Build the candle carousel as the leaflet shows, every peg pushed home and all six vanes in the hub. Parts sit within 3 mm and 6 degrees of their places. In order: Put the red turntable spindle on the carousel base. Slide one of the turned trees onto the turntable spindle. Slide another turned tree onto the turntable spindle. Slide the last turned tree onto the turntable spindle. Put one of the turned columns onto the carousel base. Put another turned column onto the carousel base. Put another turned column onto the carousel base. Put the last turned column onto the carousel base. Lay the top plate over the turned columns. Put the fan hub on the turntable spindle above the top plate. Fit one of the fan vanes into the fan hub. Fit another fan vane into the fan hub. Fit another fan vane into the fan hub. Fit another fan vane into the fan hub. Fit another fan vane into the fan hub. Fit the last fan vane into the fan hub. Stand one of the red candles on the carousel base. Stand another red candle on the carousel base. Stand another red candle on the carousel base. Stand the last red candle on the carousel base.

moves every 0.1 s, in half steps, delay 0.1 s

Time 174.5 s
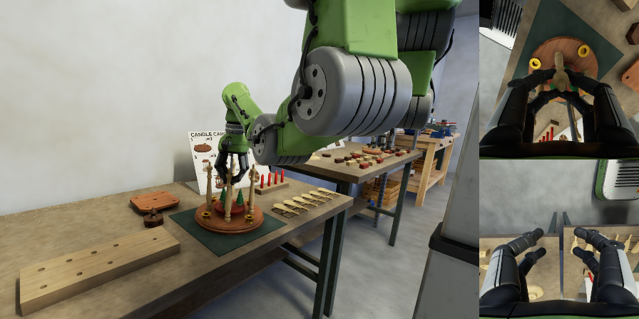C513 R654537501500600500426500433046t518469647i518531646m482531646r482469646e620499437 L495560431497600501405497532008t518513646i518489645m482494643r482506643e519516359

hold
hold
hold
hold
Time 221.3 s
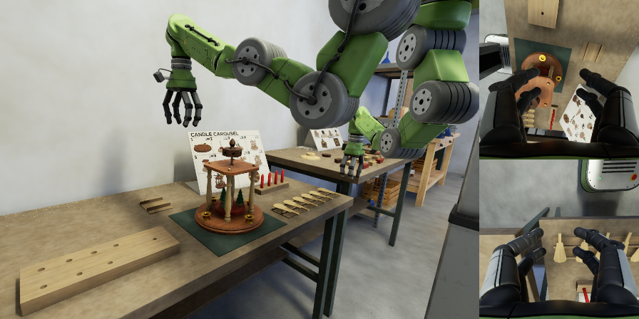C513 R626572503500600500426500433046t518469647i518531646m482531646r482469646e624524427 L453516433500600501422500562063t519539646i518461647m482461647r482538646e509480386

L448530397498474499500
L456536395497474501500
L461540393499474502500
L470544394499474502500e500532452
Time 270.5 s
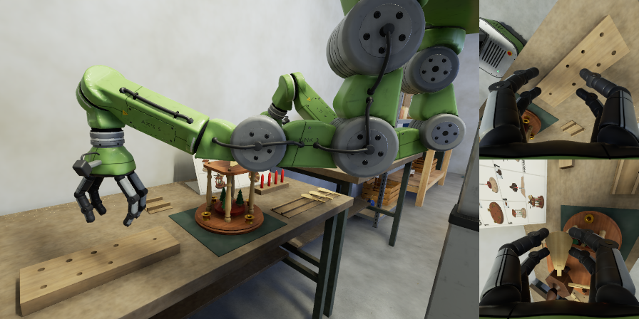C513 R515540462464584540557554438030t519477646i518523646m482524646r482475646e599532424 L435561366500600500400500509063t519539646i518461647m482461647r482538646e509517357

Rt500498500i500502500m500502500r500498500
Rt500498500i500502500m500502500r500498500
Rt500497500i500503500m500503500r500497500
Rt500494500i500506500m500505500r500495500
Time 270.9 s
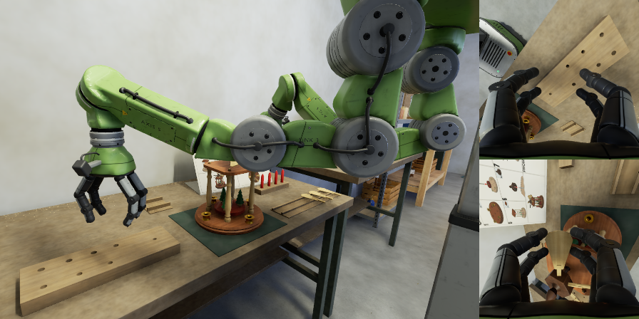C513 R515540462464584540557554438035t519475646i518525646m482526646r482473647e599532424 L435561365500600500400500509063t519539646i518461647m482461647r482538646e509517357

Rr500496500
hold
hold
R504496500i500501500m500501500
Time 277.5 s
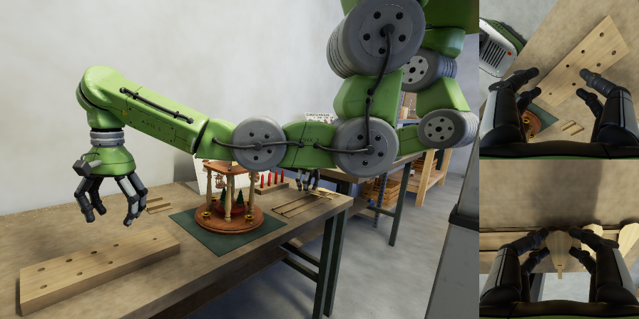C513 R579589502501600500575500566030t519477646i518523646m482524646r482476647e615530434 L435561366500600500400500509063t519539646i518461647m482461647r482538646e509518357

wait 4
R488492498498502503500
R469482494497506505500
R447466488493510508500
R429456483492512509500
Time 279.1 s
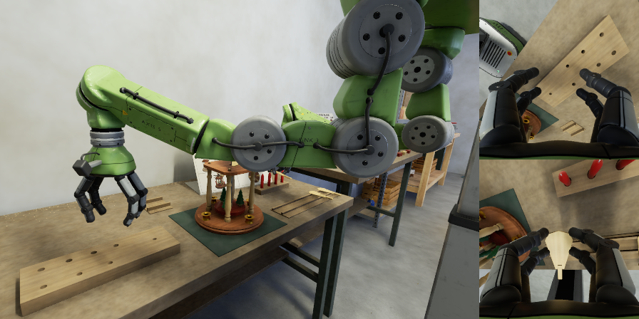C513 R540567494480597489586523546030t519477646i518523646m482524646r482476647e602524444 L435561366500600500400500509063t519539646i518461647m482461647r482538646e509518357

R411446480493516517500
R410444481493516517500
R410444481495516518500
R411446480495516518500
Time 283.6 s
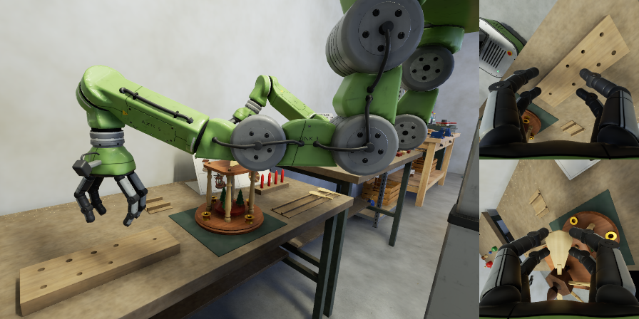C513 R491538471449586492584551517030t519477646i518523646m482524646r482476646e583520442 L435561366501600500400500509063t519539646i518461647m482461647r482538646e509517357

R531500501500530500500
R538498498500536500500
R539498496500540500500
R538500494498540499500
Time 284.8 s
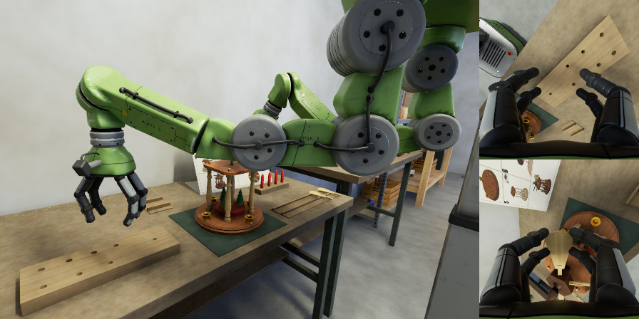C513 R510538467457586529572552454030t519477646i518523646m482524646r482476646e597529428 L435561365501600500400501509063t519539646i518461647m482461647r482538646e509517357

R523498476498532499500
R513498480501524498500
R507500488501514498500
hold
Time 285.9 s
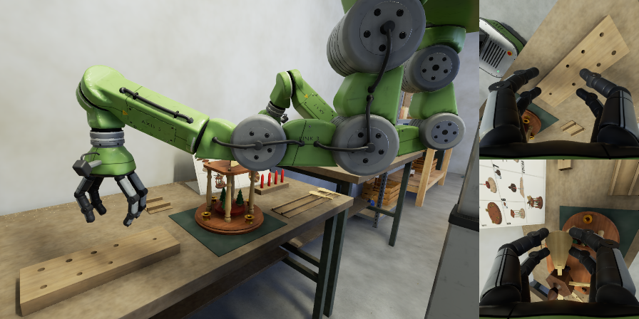C513 R515538462466586539559551438030t519477646i518523646m482524646r482476646e598528424 L435561365500600500400500509063t519539646i518461647m482461647r482538646e509517357

Ri500501500m500501500r500499500
Rt500498500i500502500m500502500r500499500
Rt500498500i500502500m500502500r500498500
Rt500497500i500503500m500503500r500497500
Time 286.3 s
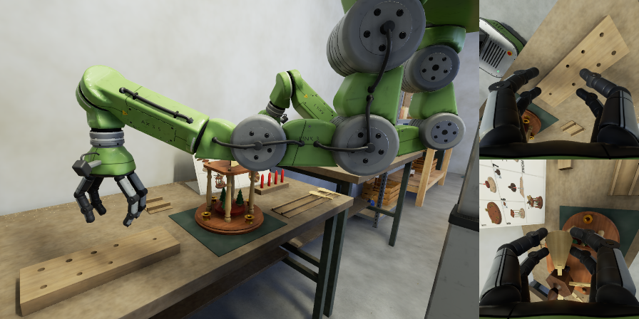C513 R515539462466586539559551438035t519475646i518526647m482526646r482474646e598529424 L435561365501600500400500509063t519539646i518461647m482461647r482538646e509517357

Rt500495500i500505500m500505500r500495500
Ri500505500
Rt500497500
hold
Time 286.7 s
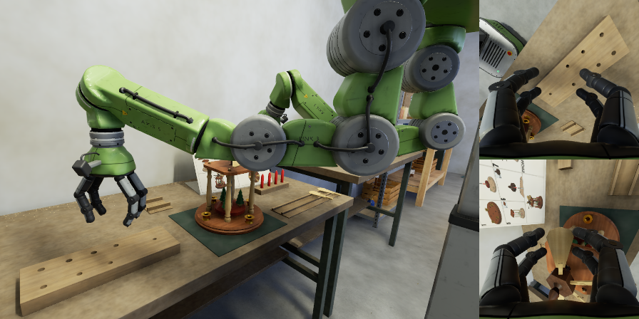C513 R515539462466586539559551438044t519470646i518530647m482530646r482470646e598529424 L435561365500600500400500509063t519539646i518461647m482461647r482538646e509517357

R504496500t499499500i500501500r500499500
R511482497
R517468498
R526458524497488498500
R534458558492474493500
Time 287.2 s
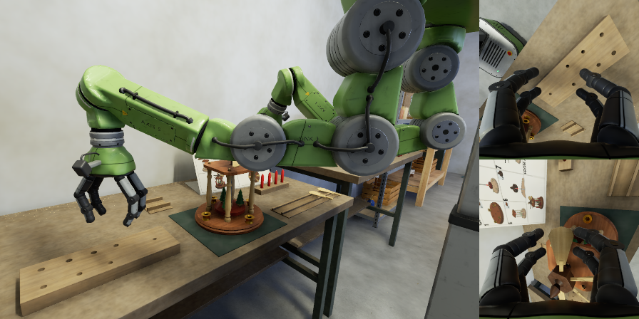C513 R516535462466586538559551438046t518469646i518531647m482531646r482469646e599526425 L435561365501600500400501509063t519539646i518461647m482461647r482538646e509517357

R542472585491464491500
R548492598491462491500
R554518597491458488500
R557540590492454486500
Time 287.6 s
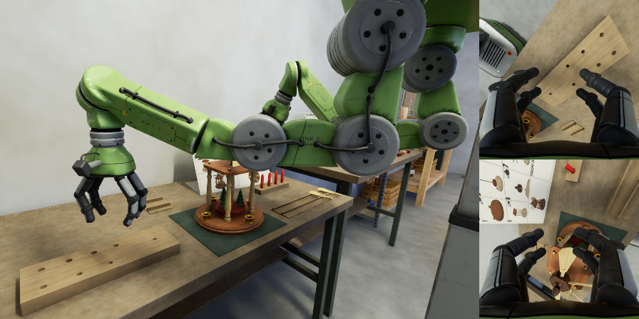C513 R525531479464590524576543452046t518469646i518531647m482531646r482469646e600521434 L435561366501600500400500509063t519539646i518461647m482461647r482538646e509517357

R559558579494452485500
R558566572496452486500
R559570567496456486500
R561572564499458486500
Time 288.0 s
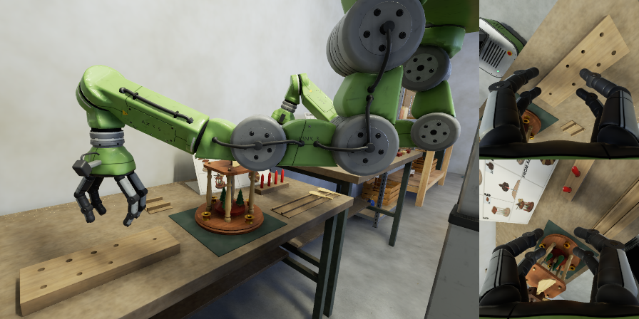C513 R537543494468594507592533479046t518469646i518531647m482531646r482469646e604520441 L435561365500600500400500509063t519539646i518461647m482461647r482538646e509517357

R563574559499458486500
R569574553502458485500
R576572545503458486500
R581568536503458486500
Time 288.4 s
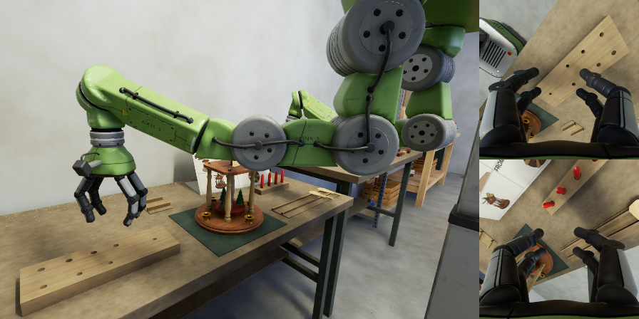C513 R550559506477597498597523507046t518469646i518531647m482531646r482469646e606521446 L435561366500600500400500509063t519539646i518461647m482461647r482538646e509517357

R586566527503458486500
R589566520506458485500
R593564513506458485500
R595560510508460486500
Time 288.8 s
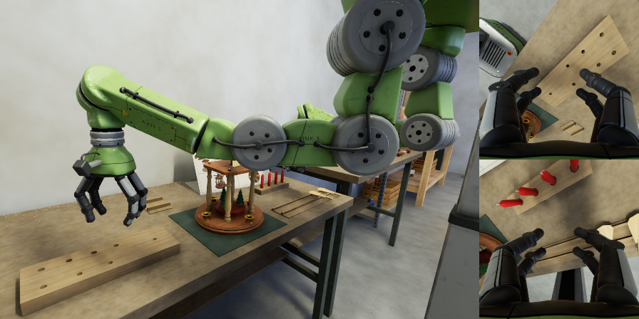C513 R565571510487599495593514533046t518469646i518531647m482531646r482469646e609522446 L435561366500600500400500509063t519539646i518461647m482461647r482538646e509517357

R590556507507462488500
R581552507507464488500
R566546505508470491500
R552540502507478492500
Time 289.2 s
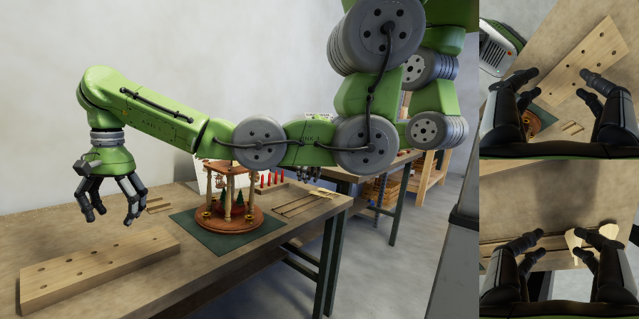C513 R585584512497600497580504560046t518469646i518531647m482531646r482469646e615525441 L435561365500600500400500509063t519539646i518461647m482461647r482538646e509517357

R532532500505488496500
R518524501
R506514501
R503504499500500500500
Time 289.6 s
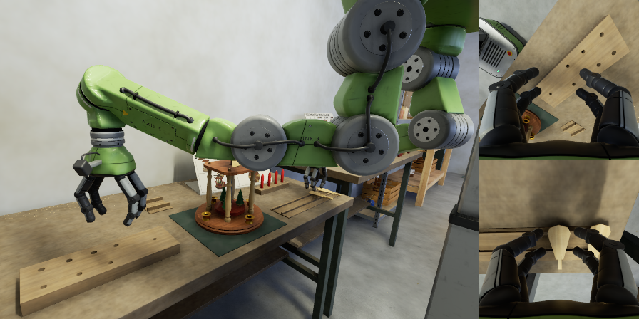C513 R591590513500600500575500566046t518469646i518531647m482531646r482469646e616527440 L435561366500600500400500509063t519539646i518461647m482461647r482538646e509517357

R501500498
hold
hold
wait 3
R501512498
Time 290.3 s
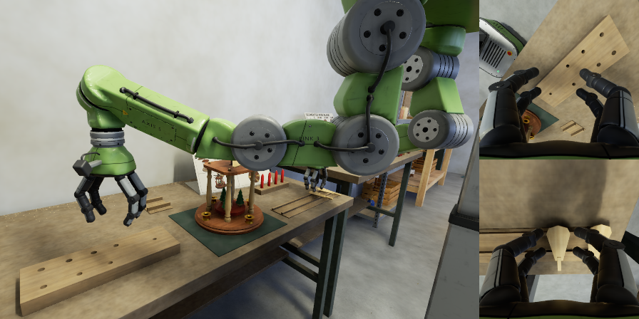C513 R591591513500600500575500566046t518469646i518531647m482531646r482469646e616527440 L435561366500600500400500509063t519539646i518461647m482461647r482538646e509517357

R499524497
R499530497
R501526498
R503516499
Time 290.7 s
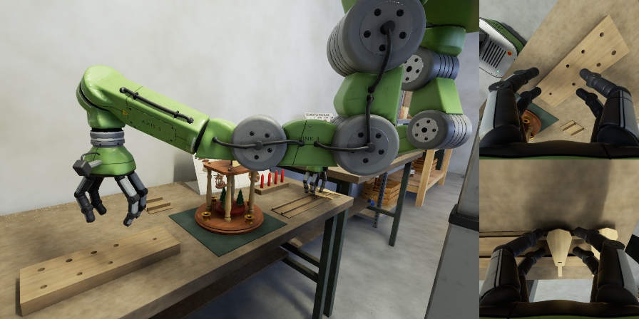C513 R591596512500600499575500566046t518469646i518531647m482531646r482469646e616529440 L435561366500600500400500509063t519539646i518461647m482461647r482538646e509517357

hold
hold
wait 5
Rt500505500i500494500m500495500r500505500
Rt500510500i500489500m500489500r500511500
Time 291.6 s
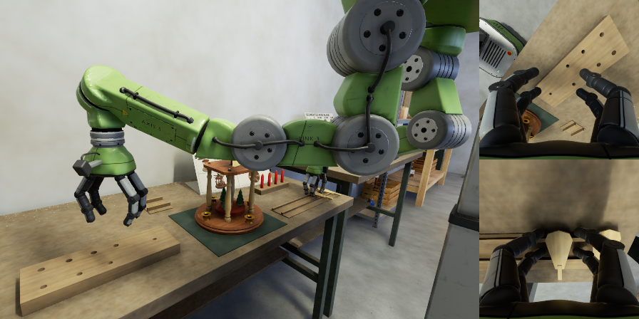C513 R591597512500600500575500566046t518469646i518531647m482531646r482469646e616530440 L435561366500600500400500509063t519539646i518461647m482461647r482538646e509517357

Rt500505500i500495500m500495500r500505500
Rt500503500i500494499m500494499r500506499
Rt500506498i500490497m500489497r500511497
hold
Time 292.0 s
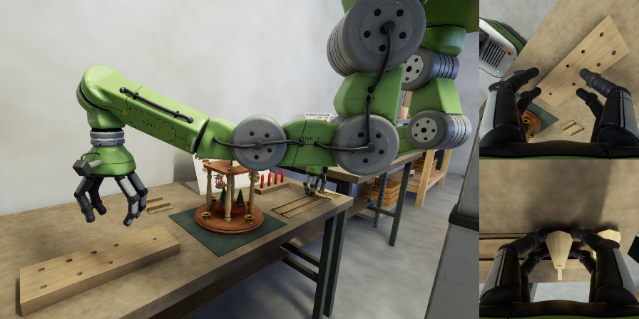C513 R591597512500600500575500566031t518476646i518523646m482524646r482475646e616530440 L435561366500600500400500509063t519539646i518461647m482461647r482538646e509517357

hold
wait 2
R501498498
R501488498
R503478499
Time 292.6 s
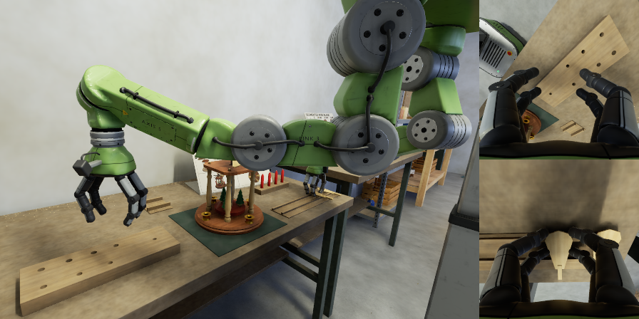C513 R591596512500600500575500566030t518477646i518522646m482524646r482475646e616529440 L435561366500600500400500509063t519539646i518461647m482461647r482538646e509517357

R502472501
R503470499
R502474501
R501480498
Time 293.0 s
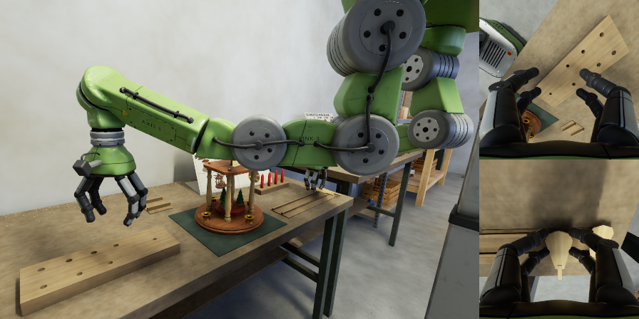C513 R591591512500600500575500566030t518477646i518522646m482524646r482475646e616528440 L435561366500600500400500509063t519539646i518461647m482461647r482538646e509517357

hold
R501496498
hold
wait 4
R487492495497502501500
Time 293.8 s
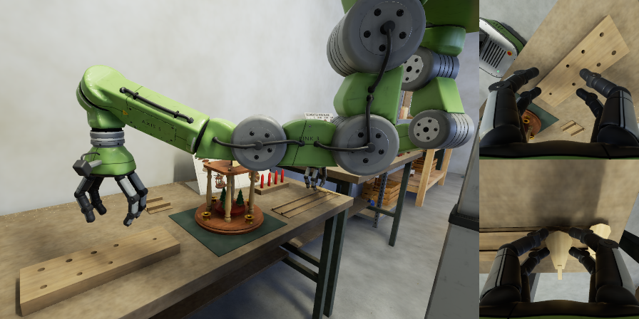C513 R591589512500600500575500566030t518477646i518522646m482524646r482475646e616527440 L435561366500600500400500509063t519539646i518461647m482461647r482538646e509517357

R469482490496504503500
R444470485496508507500
R425460478494510510500
R412454473493512512500
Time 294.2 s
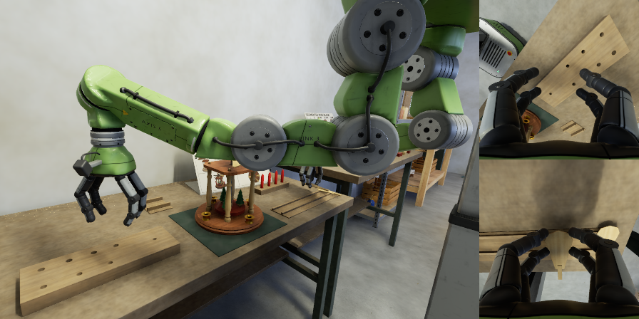C513 R580584510496600497578505562030t518477646i518522646m482524646r482475646e614525441 L435561366500600500400500509063t519539646i518461647m482461647r482538646e509517357

R408452471490512513500
R407450470492514514500
R407450470492514514500
R407452470491514516500
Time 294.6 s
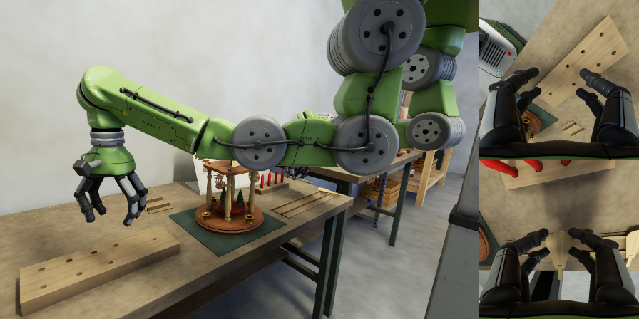C513 R563575504488599493582514555030t518477646i518522646m482524646r482475646e610523443 L435561366500600500400500509063t519539646i518461647m482461647r482538646e509517357

R406450472491512516500
R407450470492514514500
R406450470494514515500
R407452470494514515500
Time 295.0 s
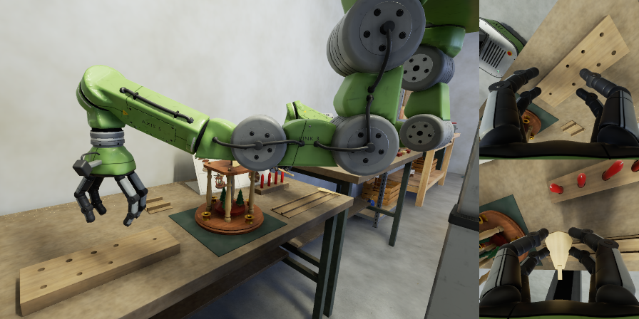C513 R543565499478597489585524546030t518477646i518522646m482524646r482475646e604521445 L435561366500600500400500509063t519539646i518461647m482461647r482538646e509517357

R407450470496514516500
R406450470495514518500
R407450470495512518500
R407450473496512516500
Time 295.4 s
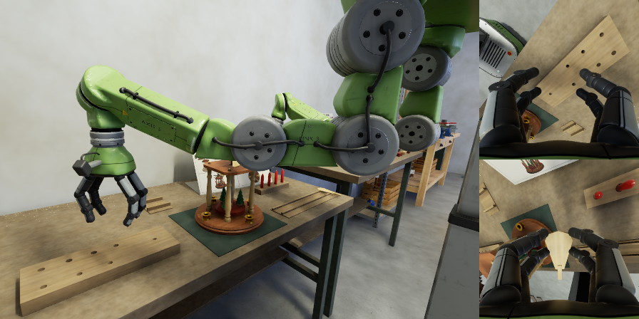C513 R520554492466593488586536536030t518477646i518522646m482524646r482475646e594520448 L435561365500600500400500509063t519539646i518461647m482461647r482538646e509517357

R407450473496514516500
R408450471496514516500
R410452472497514517500
R418456475498512515500
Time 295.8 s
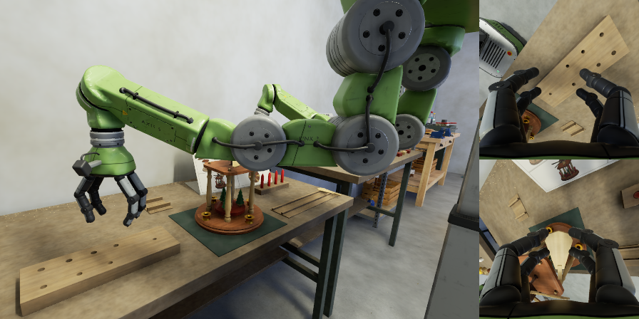C513 R500544487456589490585545527030t518477646i518522646m482524646r482475646e584517449 L435561365500600500400500509063t519539646i518461647m482461647r482538646e509517357

R431462475499510513500
R454470472499508511500
R476482466500506509500
R494490467
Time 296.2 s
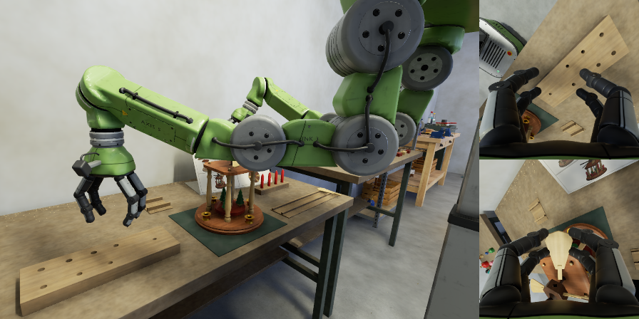C513 R489538481449586492583551521030t518477646i518522646m482524646r482475646e580516447 L435561365501600500400500509063t519539646i518461647m482461647r482538646e509517357

R502494471
R506498485
hold
hold
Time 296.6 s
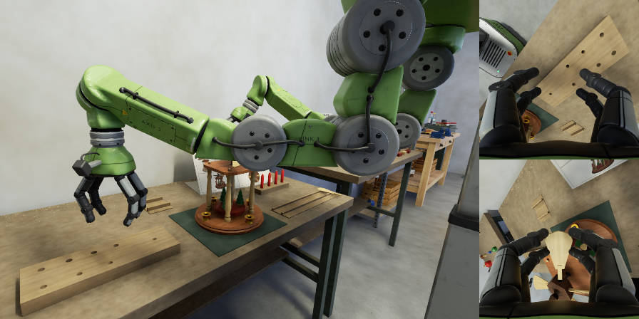C513 R489538477448585492583552521030t518477646i518522646m482524646r482475646e580517445 L435561365500600500400500509063t519539646i518461647m482461647r482538646e509517357

hold
hold
hold
hold
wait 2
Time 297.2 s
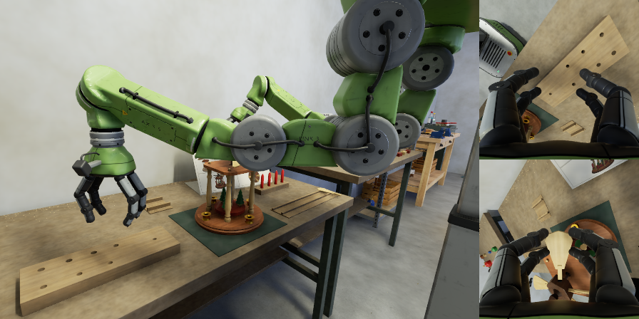C513 R489538477448585492583552521030t518477646i518522646m482524646r482475646e580517445 L435561365501600500400500509063t519539646i518461647m482461647r482538646e509517357

R503498499
R502496497
R503496495
R505498491
R506498490
R506498490
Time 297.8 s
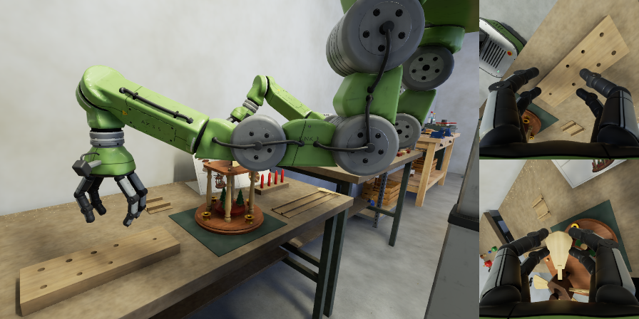C513 R489538476448585492583552521030t518477646i518522646m482524646r482475646e581518444 L435561365501600500400500509063t519539646i518461647m482461647r482538646e509517357

R505498491
R506500490
R506500490
R506500490
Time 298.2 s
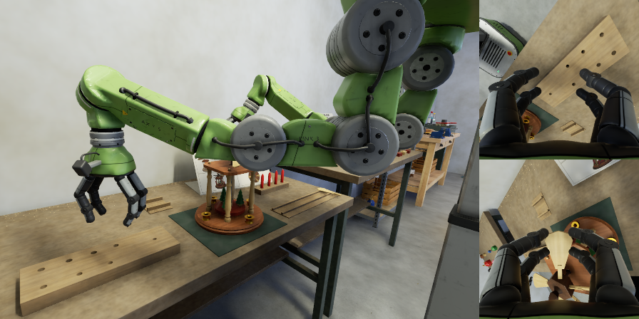C513 R489538474448585492583552521030t518477646i518522646m482524646r482475646e582518443 L435561365501600500400500509063t519539646i518461647m482461647r482538646e509517357

R505498491
R506498490
R506498490
R506500490
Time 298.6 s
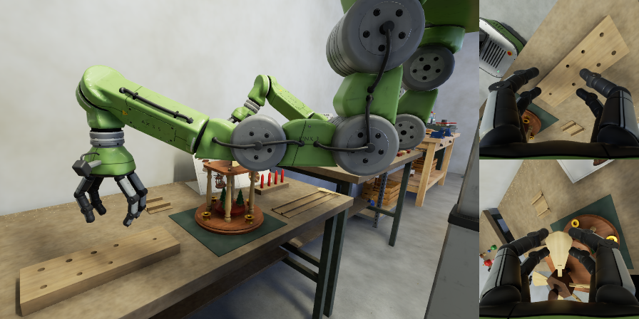C513 R490538472448585492583552521030t518477646i518522646m482524646r482475646e582519442 L435561365501600500400500509063t519539646i518461647m482461647r482538646e509517357

R505500491
R505498491
R503498499
hold
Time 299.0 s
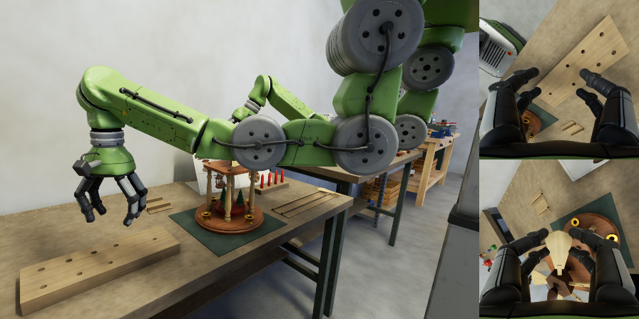C513 R490538471448585492583552521030t518477646i518522646m482524646r482475646e583519442 L435561366501600500400501509063t519539646i518461647m482461647r482538646e509517357

hold
hold
hold
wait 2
Rt500504499i500493498r500511496
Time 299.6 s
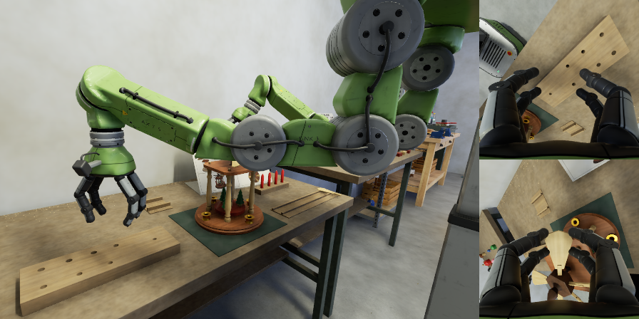C513 R490538471448585492583552521030t518477646i518522646m482524646r482475646e582519442 L435561366501600500400500509063t519539646i518461647m482461647r482538646e509517357

hold
hold
R512498500500508500500
R521498500500518500500
R530498501499528502500
